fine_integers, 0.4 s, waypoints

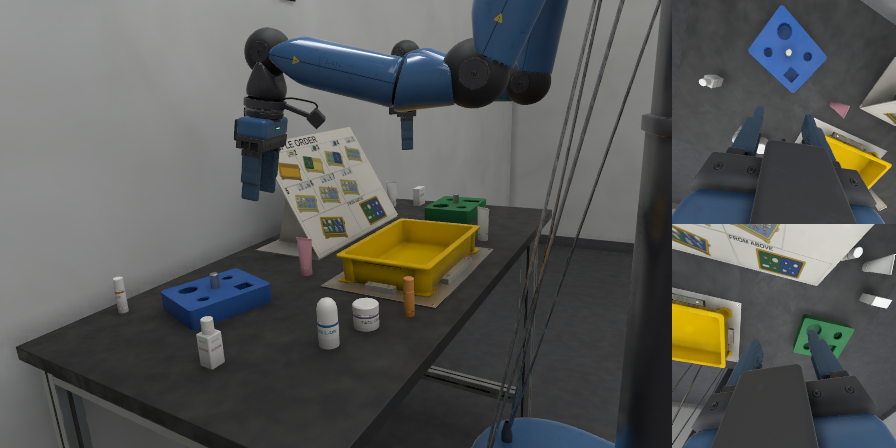R 418 -343 1007, 0 1 -100, 15 -99 -1, 65. L 576 232 1004, 18 0 -98, 0 -100 0, 55. Base. Camera 181 1010 1167, 31 -92 -26, -95 -30 -6
41805,-34317,100658,-31267,-2416,-45,6537,57590,23155,100397,-31269,-1,-2875,5528,0,0,0

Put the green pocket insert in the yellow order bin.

32359,-44240,95287,-30485,-7355,48,3837,67933,23440,94456,-30339,2,-8026,3769,-12,-4,-1
